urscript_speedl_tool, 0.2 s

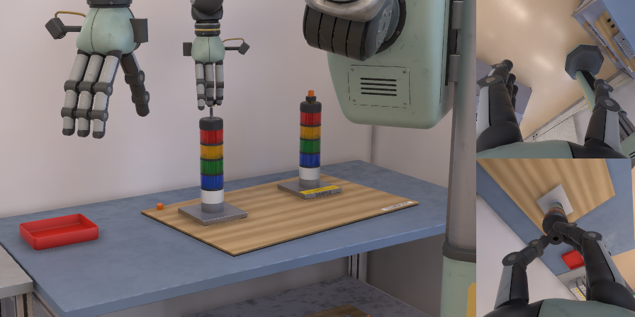R -70 311 1842, 1 100 0, 11 0 -99, 20, tips 0 -19 144, 23 6 146, 0 19 146, -23 78 145. L -170 203 1069, 0 100 0, 40 0 92, 126, tips 0 76 145, 23 -74 147, 0 -74 147, -23 -74 147. Base. Camera 608, 0 24 97, 100 0 0

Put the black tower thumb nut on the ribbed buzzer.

speedl(in_tool([-0.001, 0.001, 0.022, 0.00, 0.00, 0.00]), a=5) # right
rq_move(245) # right
set_thumb([0.000, 0.000, 0.000]) # right
set_index([0.000, 0.000, 0.000]) # right
set_middle([0.000, 0.000, 0.000]) # right
set_ring([0.000, 0.000, 0.000]) # right
speedl(in_tool([0.000, 0.000, 0.000, 0.00, 0.00, 0.00]), a=5) # left
rq_move(0) # left
set_thumb([0.000, 0.000, 0.000]) # left
set_index([0.000, 0.000, 0.000]) # left
set_middle([0.000, 0.000, 0.000]) # left
set_ring([0.000, 0.000, 0.000]) # left
set_base([0.000, 0.000, 0.00])
